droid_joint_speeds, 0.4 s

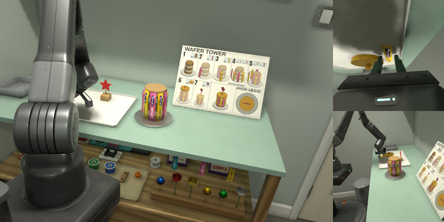R joints -32 50 91 67 41 61, 422 361 30, -10 66 -74, -99 -13 1, 33. Torso joints 430. Base. Camera -304 -429 561, 82 33 -46, 41 -91 9

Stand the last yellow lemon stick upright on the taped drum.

[-0.02, 0.03, -0.01, 0.03, -0.02, -0.02, 0.70, 0.000, 0.000, 0.000, 0.000]
